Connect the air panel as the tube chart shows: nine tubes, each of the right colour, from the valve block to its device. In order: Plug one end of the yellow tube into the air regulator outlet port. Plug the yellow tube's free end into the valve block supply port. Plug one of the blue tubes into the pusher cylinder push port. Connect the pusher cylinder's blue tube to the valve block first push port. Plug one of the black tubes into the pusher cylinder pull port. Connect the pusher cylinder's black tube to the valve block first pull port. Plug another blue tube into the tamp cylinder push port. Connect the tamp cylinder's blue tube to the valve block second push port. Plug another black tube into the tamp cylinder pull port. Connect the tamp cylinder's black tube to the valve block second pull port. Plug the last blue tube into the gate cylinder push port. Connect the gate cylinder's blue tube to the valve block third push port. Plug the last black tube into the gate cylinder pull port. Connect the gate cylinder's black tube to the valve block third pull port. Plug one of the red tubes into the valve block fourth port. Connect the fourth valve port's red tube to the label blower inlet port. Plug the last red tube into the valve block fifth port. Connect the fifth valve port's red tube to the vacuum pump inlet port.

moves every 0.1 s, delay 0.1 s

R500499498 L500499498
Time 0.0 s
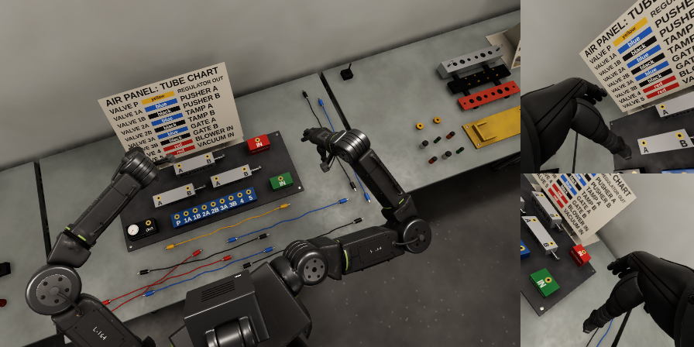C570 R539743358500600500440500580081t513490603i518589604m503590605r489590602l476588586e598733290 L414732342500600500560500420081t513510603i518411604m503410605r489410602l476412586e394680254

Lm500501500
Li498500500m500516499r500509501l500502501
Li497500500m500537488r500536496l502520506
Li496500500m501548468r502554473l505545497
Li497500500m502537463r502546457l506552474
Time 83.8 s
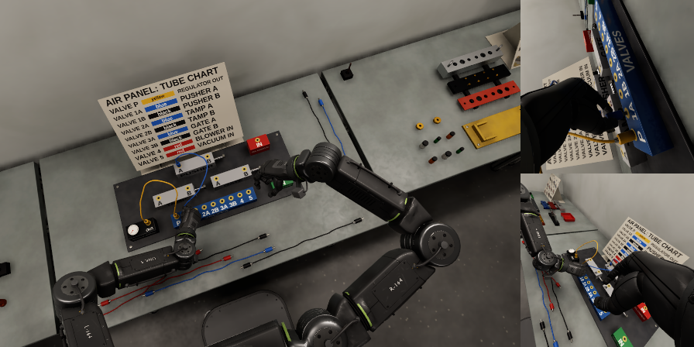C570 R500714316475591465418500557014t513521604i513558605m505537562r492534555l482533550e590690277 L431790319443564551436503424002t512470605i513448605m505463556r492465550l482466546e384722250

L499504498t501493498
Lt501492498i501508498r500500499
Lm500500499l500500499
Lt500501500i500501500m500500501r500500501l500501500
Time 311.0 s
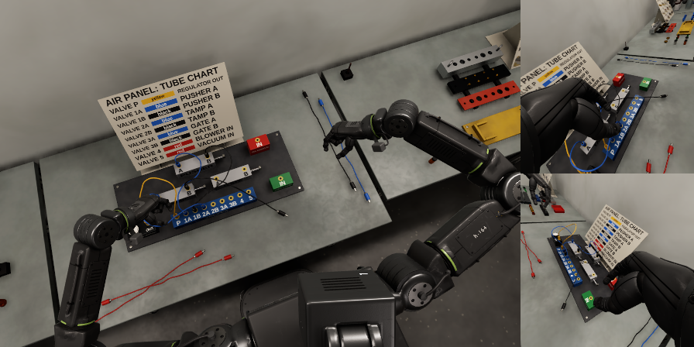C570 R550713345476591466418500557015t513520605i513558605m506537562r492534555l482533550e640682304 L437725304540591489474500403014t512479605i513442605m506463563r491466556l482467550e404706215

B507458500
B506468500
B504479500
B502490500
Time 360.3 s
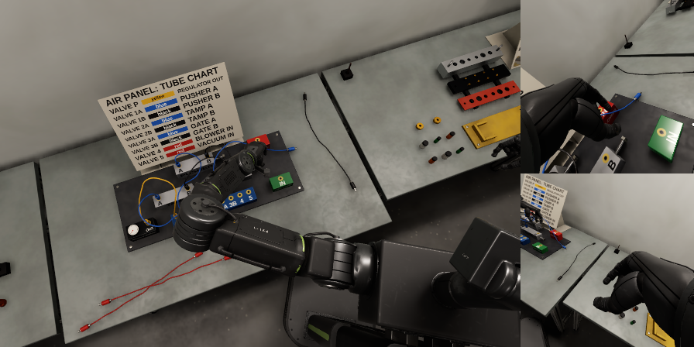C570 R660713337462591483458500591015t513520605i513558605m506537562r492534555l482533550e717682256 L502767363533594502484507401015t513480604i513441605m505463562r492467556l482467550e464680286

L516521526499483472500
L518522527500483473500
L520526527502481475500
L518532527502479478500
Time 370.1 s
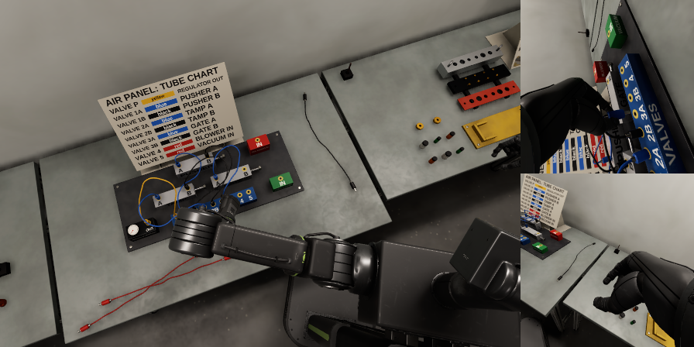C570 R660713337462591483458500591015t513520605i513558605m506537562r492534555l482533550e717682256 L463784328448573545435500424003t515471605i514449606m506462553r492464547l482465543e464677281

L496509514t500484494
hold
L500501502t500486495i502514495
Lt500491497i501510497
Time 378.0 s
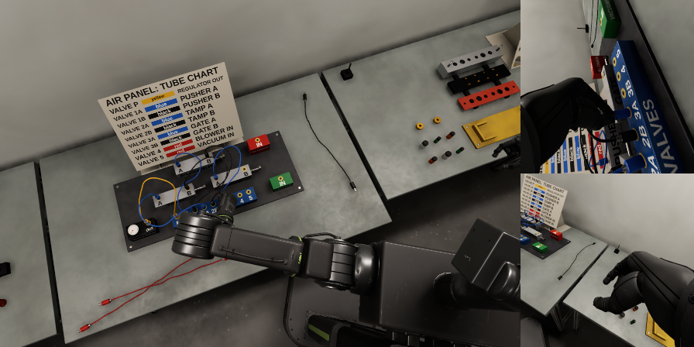C570 R660713336462591483458500591015t513520605i513558605m506537562r492534555l482533550e717682256 L462789332448570548435504424000t510464604i514455606m505463556r492466551l482467546e463685282

Lm500500498r500499498l500499498
hold
Lm500499498r500499499
L498502500r500499499l500499499
L499498501
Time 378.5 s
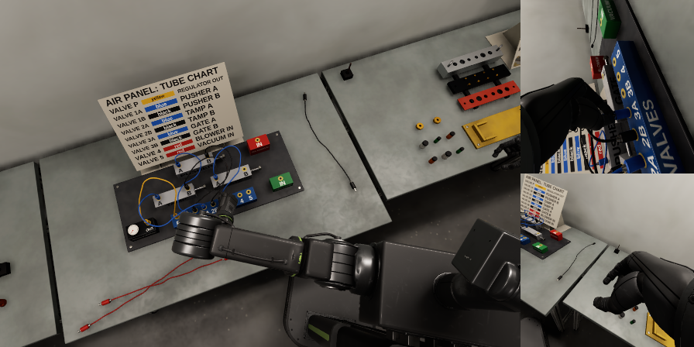C570 R660713336461591483458500591015t513520605i513558605m506537562r492534555l482533550e717682256 L462789331448570548435504424000t510464604i514455606m505463553r492465548l482466543e463685282

L500496502t505478489i505526486m500500501l500499500
L500496502t504489495i503515493m500501504r500501503l500500502
Lt503502499i500500498m500502507r500501507l501502506
Lt502507500i499495499m500500505l500501504
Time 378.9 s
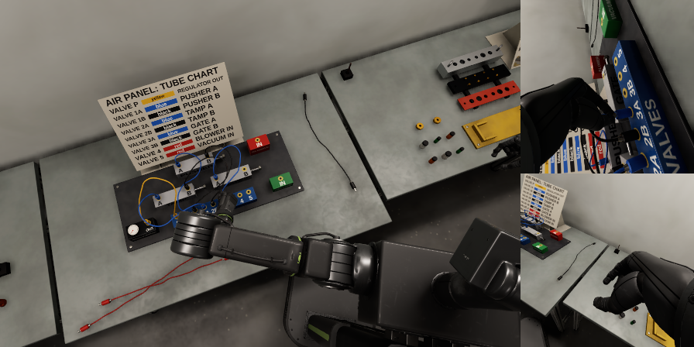C570 R660713337462591483458500591015t513520605i513558605m506537562r492534555l482533550e717682256 L462788332448571548435503424000t510464604i514455606m505463555r492465549l482465544e463684282

Lt503507501i500494500m500500503
Lt502507501i499494500m500500502l500500501
L505493494t501507500i499494500m500500502r500500501
L512483488t500509500i499491500l500500501
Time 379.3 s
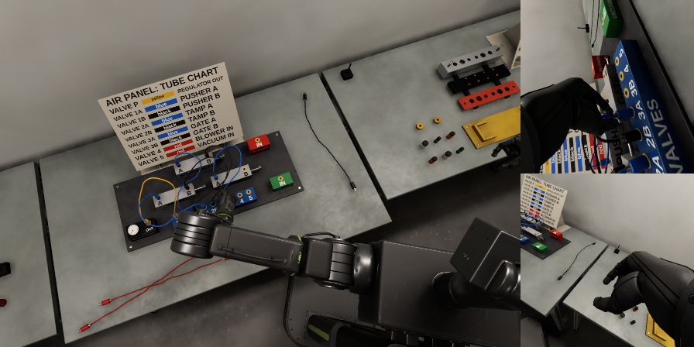C570 R660713337462591483458500591015t513520605i513558605m506537562r492534555l482533550e717682256 L463788332448571548435503424004t513473605i513449605m505464560r492466554l482467548e463683282

L519469481i499493500m500500502l500500501
L524455478r500500501l500500501
L532454483500500499500
L543464493498501497500
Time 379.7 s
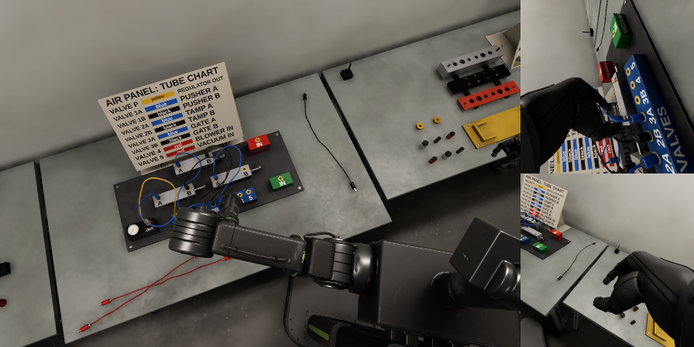C570 R660713337462591483458500591015t513520605i513558605m506537562r492534555l482533550e717682256 L470775326448571548435503424014t513480604i512442605m505464562r492466555l482467549e466671281

L549480503493501491500l500500501
L547495510487501484500
L541503513482501478500
L537508513480502475500
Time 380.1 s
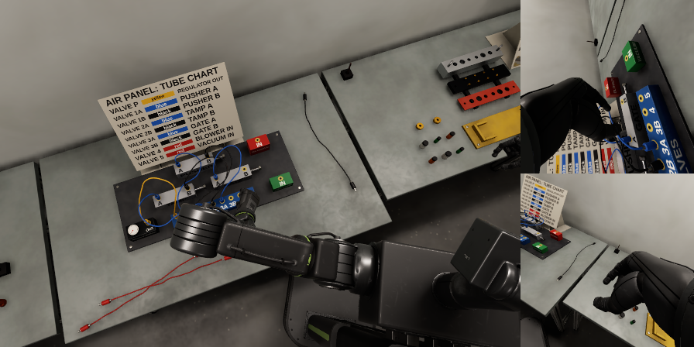C570 R660713337462591483458500591015t513520605i513558605m506537562r492534555l482533550e717682256 L486772328459583539435503424014t513480604i512442605m505464562r492466556l482467550e468665281

L533508512479502473500
L531509512478502473500e492515489
L527507511480501476500
L520505508484501481500
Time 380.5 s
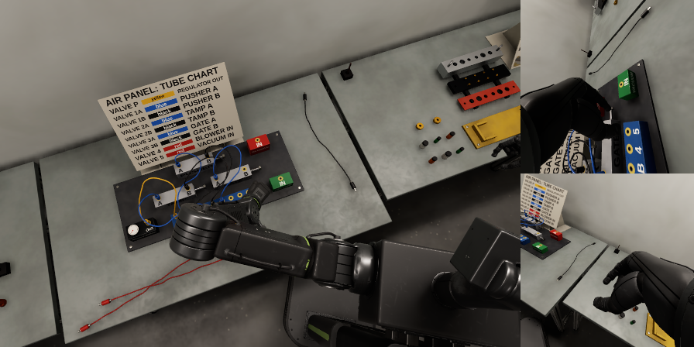C570 R660713337462591483458500591015t513520605i513558605m506537562r492534555l482533550e717682256 L497775331486598516435504424014t513480604i512442605m505464562r492466556l482467550e466668279

L514504506488501485500
L512504505489502488500
L514505506489502488500
L519505508486504484500
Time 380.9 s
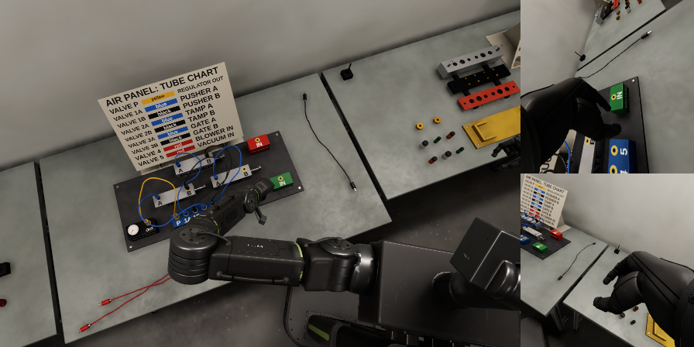C570 R660713336462591483458500591015t513520605i513558605m506537562r492534555l482533550e717682256 L502777332501600504435503424014t513480604i512442605m505464562r492466556l482467550e462678271

L525506512483505480500
L529505514480506477500
L531505515478506476500
L532505515477506476500
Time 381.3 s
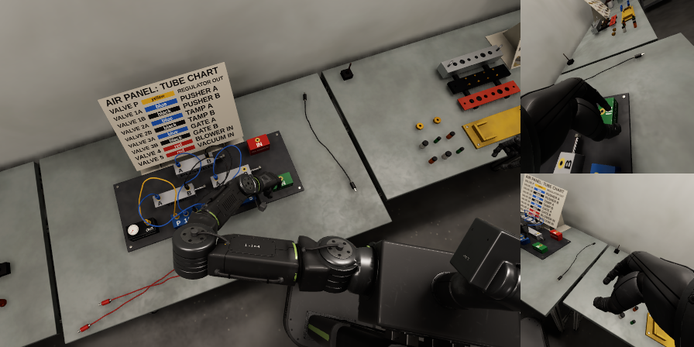C570 R660713337462591483458500591015t513520605i513558605m506537562r492534555l482533550e717682256 L512779336525595479431503428014t513480604i512442605m505464562r492466556l482467550e461692277

L534505516477506476500
L539504518478507478500
L545503520481508481500
L554502523487510487500
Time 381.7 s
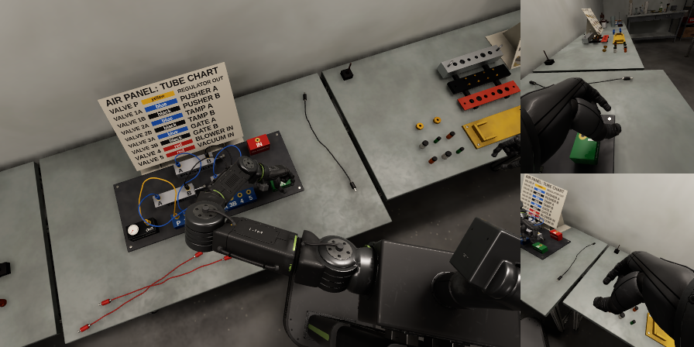C570 R660713337462591483458500591015t513520605i513558605m506537562r492534555l482533550e717682256 L523780341544579456426503432014t513480604i512442605m505464562r492466556l482467550e464700289

L561501525493511494500
L565500526498512498500
L567499527500512500500
L567499527501511500500
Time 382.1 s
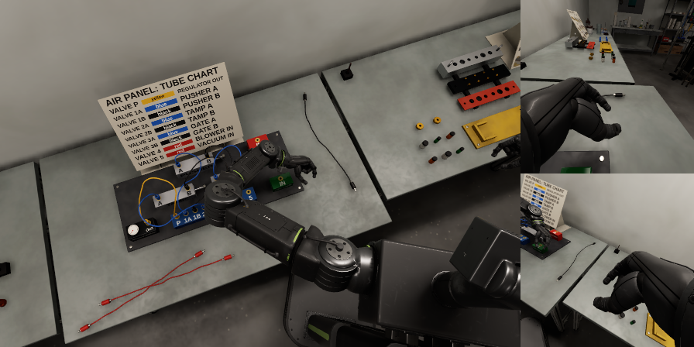C570 R660713337462591483458500591015t513520605i513558605m506537562r492534555l482533550e717682255 L546781350542570442417504444014t513480604i512442605m505464562r492466556l482467550e476712310

L567499527501511500500
L567500527501511500500
L565503526501510500500
L555513521501509501500
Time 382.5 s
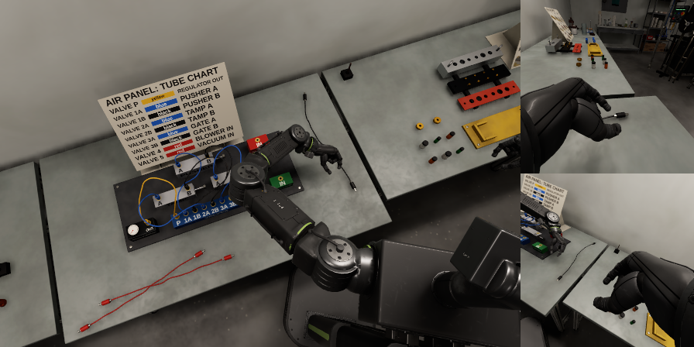C570 R660713337462591483458500591015t513520605i513558605m506537562r492534555l482533550e717682255 L568781359534570437411504455014t513480604i512442605m505464562r492466556l482467550e493719324

L542524514501508501500
L526533505501506500500e541529510
L513535497501504500500e529529501
L504527494
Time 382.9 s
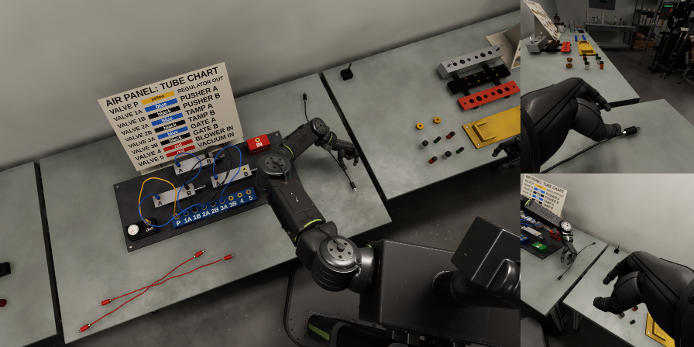C570 R660713337462591483458500591015t513520605i513558605m506537562r492534555l482533550e717683255 L580790362529570435407504463014t513480604i512442605m505464562r492466556l482467550e508727330

hold
hold
hold
hold
L504504489
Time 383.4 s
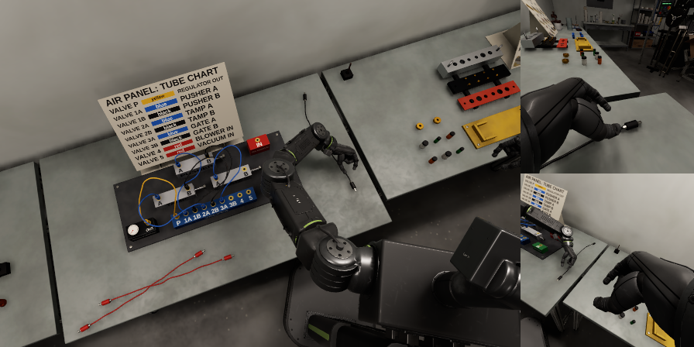C570 R660713337462591483458500591015t513520605i513558605m506537562r492534555l482533550e717683255 L580794361528571435407504463014t513480604i512442605m505464562r492466556l482467550e509730329

L508509479500499500500
L511515471
L510519472
L508521479
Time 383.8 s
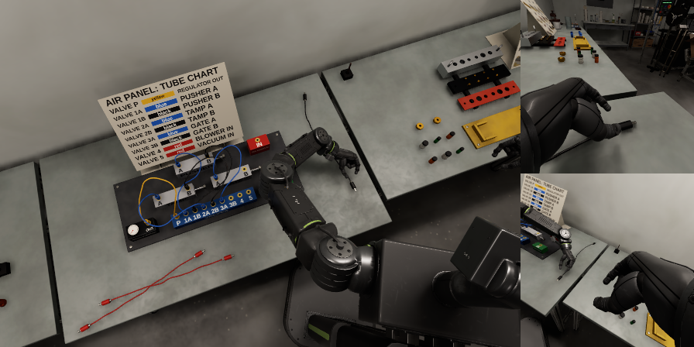C570 R660713337462591483458500591015t513520605i513558605m506537562r492534555l482533550e717683255 L582796356528571435407503463014t513480604i512442605m505464562r492466556l482467550e507731327

L505522486500499500500
L502519493
L500515496
L500509498
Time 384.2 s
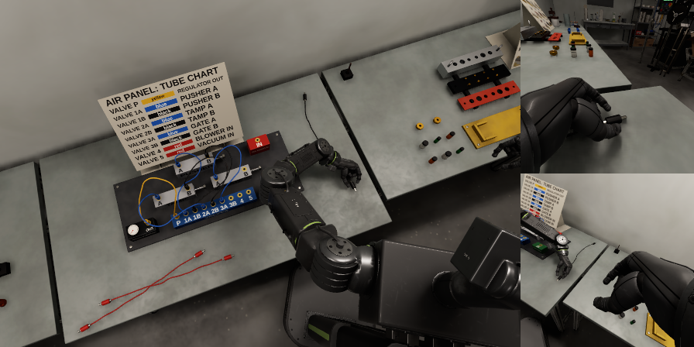C570 R660713337462591483458500591015t513520605i513558605m506537562r492534555l482533550e717682255 L584804351529571435408503462014t513480604i512442605m505464562r492466556l482467550e509736325

hold
hold
Lt497498500i500501500
Lt497496500i500504500
Lt498495500
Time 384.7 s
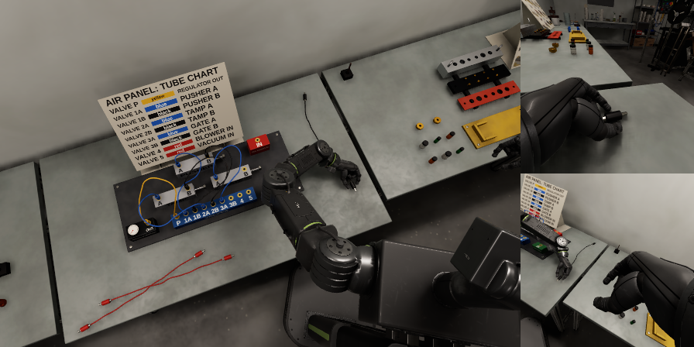C570 R660713337462591483458500591015t513520605i513558605m506537562r492534555l482533550e717682255 L584806351529571435408503462014t515479605i513443605m505464562r492466556l482467550e510737324

hold
Lt497495500i500504500
Lt497496500i500504500
Lt497495500i500504500
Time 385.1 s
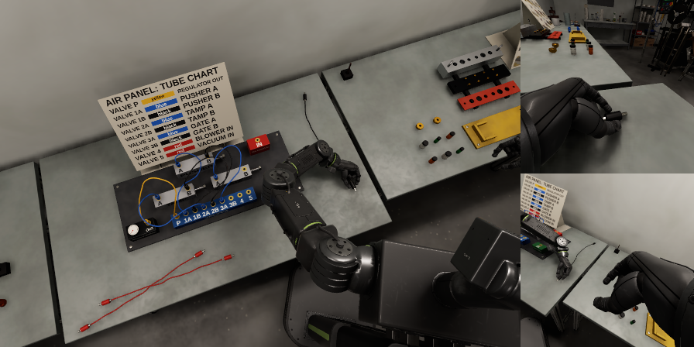C570 R660713337462591483458500591015t513520605i513558605m506537562r492534555l482533550e717682255 L584806351529571436408503462008t515475605i513446605m505464562r492466556l482467550e510737324

Lt497494500i500505500
Lt497494499i500505500
Lt497497499
Lt498493498i501506498r500500499l501500500
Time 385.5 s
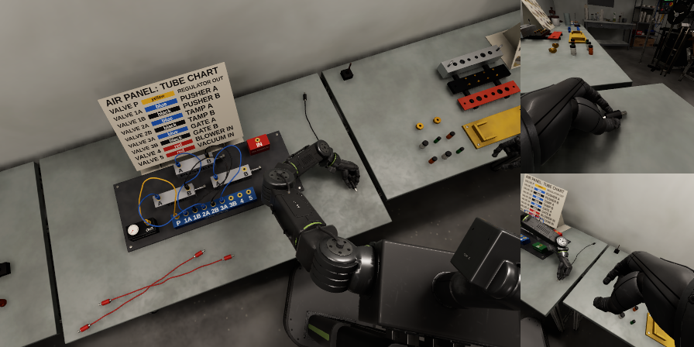C570 R660713336462591483458500591015t513520605i513558605m506537562r492534555l482533550e717682255 L584806351529571436408503462004t515472605i513448606m505464562r492466556l482467550e510737324

Lt499488496i502511496m500500498r500500497l501500498
Lt500483494i503515494m500500497
L498502499
L499502499i502515494m500500497r500500498l500500498
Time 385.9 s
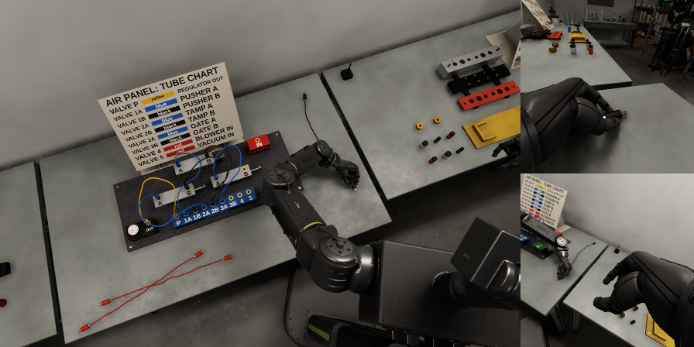C570 R660713337462591483458500591015t513520605i513558605m506537562r492534555l482533550e717682255 L584806351529571436408503462002t516471605i514449606m505463560r492466553l482467548e510737324

Lm500500497r500500498
hold
Lm500500497r500500498l500500498
hold
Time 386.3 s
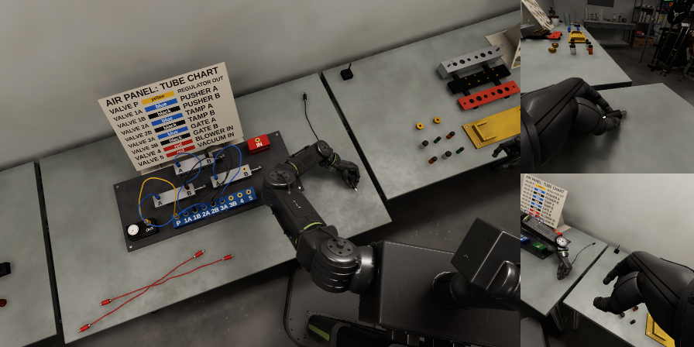C570 R660713336462591483458500591015t513520605i513558605m506537562r492534555l482533550e717682255 L585806350529571436408504462002t516471605i513450605m505463557r492466551l482467546e510737324

hold
L499487495500499500500m500500498r500500498l500499498
L501472489501497500500e476481500
L502454480502494501500t499486496i502513496m500499498r500499498e460468498
L500446472505490503500t500485495i502514495l500499499e452458494
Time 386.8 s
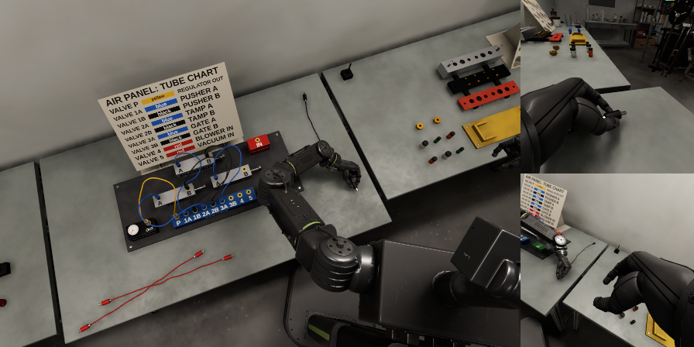C570 R660713337461591483458500591015t513520605i513558605m506537562r492534555l482533550e717682255 L585799348531572437409503459002t515471605i513449605m505463554r492466548l482466544e503732324

L484448473510486506500t501484494i503515494e445449487
L465454481516483510500i503516494r499499499
L448467495520481513500
L441478506522481515500
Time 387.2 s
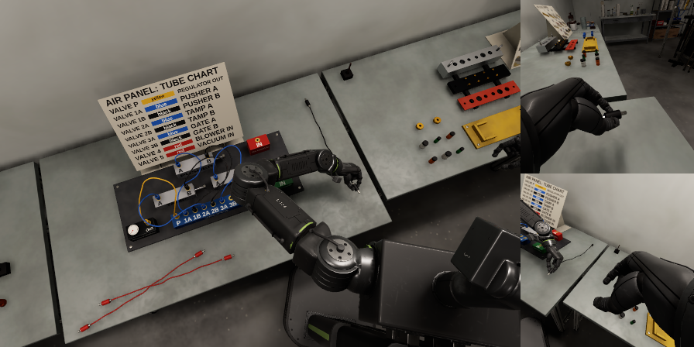C570 R660713336461591483458500591015t513520605i513558605m506537562r492534555l482533550e717682255 L576784342532584456417502444002t515471605i514449605m505462553r491465547l482465543e485713319

L441486512521482517500
L444490514520483518500
L445492515519483520500
L445493516520482522500
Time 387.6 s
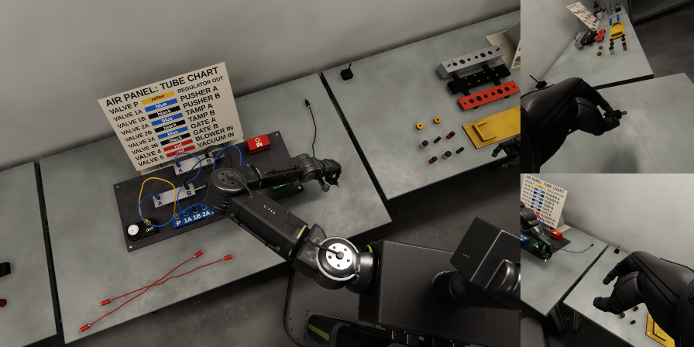C570 R660713337462591483458500591015t513520605i513558605m506537562r492534555l482533550e717682255 L557781348521596482430502429002t515471605i514449605m505462553r491465547l482465543e473703308

L443495516519482524500
L443496516519481525500
L443499514517482526500
L443502513516482527500
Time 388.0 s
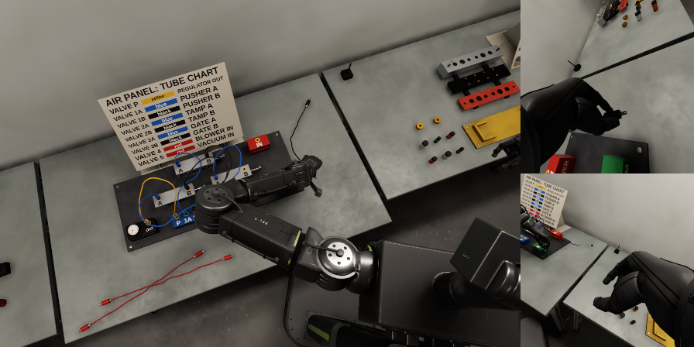C570 R660713336462591483458500591015t513520605i513558605m506537562r492534555l482533550e717682255 L540780353499600503443502418002t515471605i514449605m505462553r491465547l482465543e469702300

L442504512514482528500
L440506511513482529500
L437507511512482530500
L435508512510482530500
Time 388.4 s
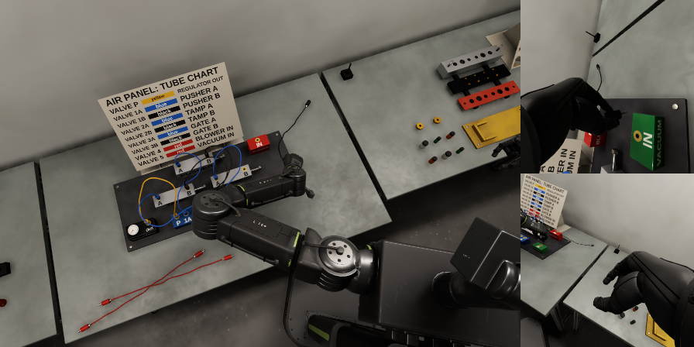C570 R660713337462591483458500591015t513520605i513558605m506537562r492534555l482533550e717682256 L517781358463592516463501407002t515471605i514449605m505462553r491465547l482465543e467703297

L435509511508483529500e504505509
L437509510506485526500
L442508507505489520500t502485494r500499499
L449507505503493514500
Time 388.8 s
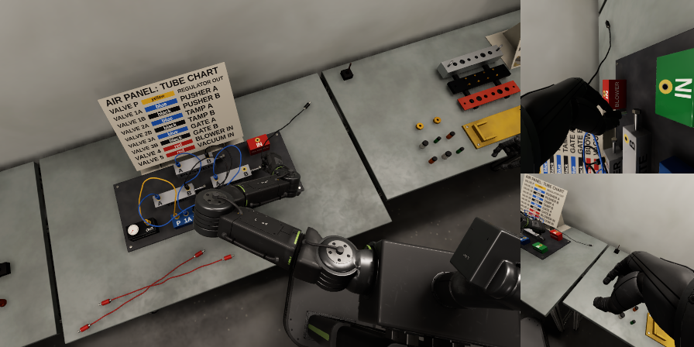C570 R660713337462591483458500591015t513520605i513558605m506537562r492534555l482533550e717682256 L498784361438577514478500402002t515471605i514449605m505462553r491465547l482465543e468704298

L458506503t500484494
L467505501
L479503500t499486495i502513495
L489501499500500501500t499491497i501509497
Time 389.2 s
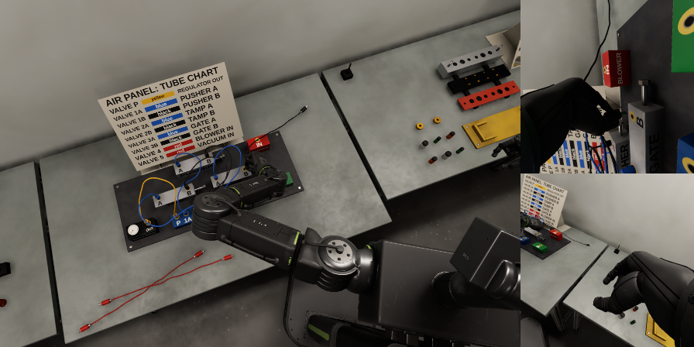C570 R660713337462591483458500591015t513520605i513558605m506537562r492534555l482533550e717682255 L484786363431571513482500402002t514471604i514449605m505462553r491464547l482465543e467704296

Lt499493498i500507498r500500501
Lm500500501
Ll500501501
Lr500500501
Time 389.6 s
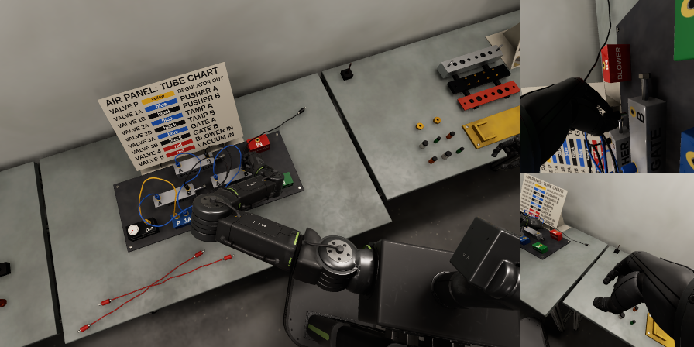C570 R660713337462591483458500591015t513520605i513558605m506537562r492534555l482533550e717682256 L483786363431571513482500402003t513471604i513448606m505462554r491464548l482465543e467704295

hold
hold
hold
hold
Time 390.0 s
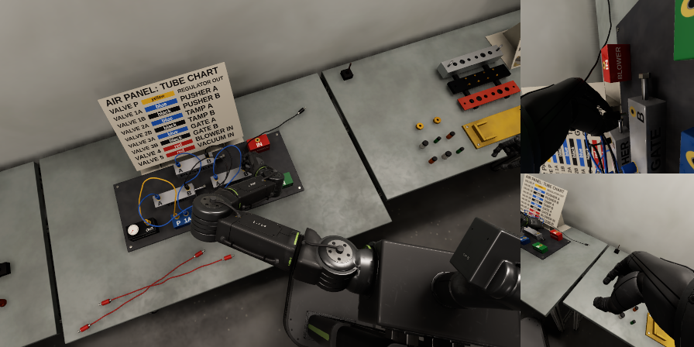C570 R660713337462591483458500591015t513520605i513558605m506537562r492534555l482533550e717682256 L483786363431571513482500402003t512471604i513448606m505462554r491464548l481466544e467704295

L501502498506500498500
L501505496510500497500
L501507496510500497500
L500507497
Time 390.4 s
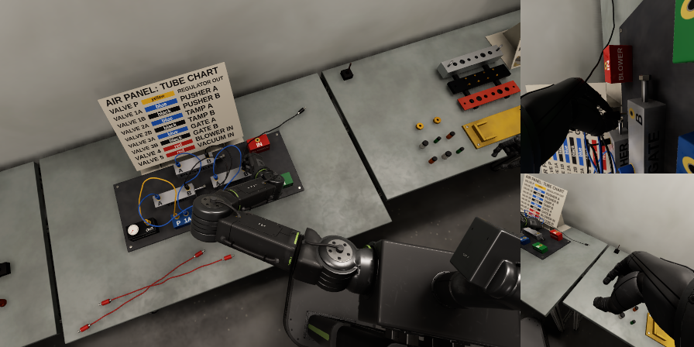C570 R660713337462591483458500591015t513520605i513558605m506537562r492534555l482533550e717682256 L483787362432571517482507402003t512471604i513448606m505462554r491464548l481466544e467704295

L500506498
L500506499
L500505499
L500504499
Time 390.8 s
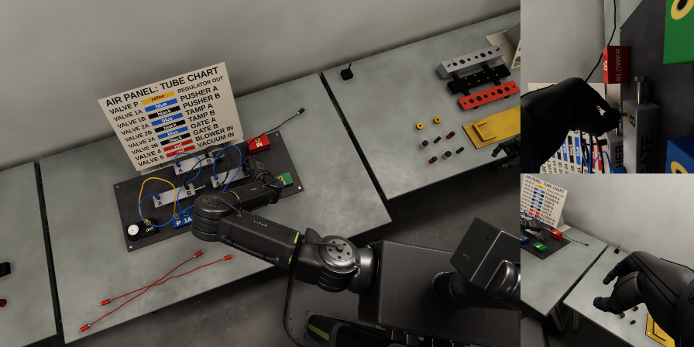C570 R660713337462591483458500591015t513520605i513558605m506537562r492534555l482533550e717682256 L483789362433571520482510402003t512471604i513448606m505462554r491464548l481466544e467706296

hold
hold
Lt502491497i502510497
Lt502489497i502511497r500500499l501499500
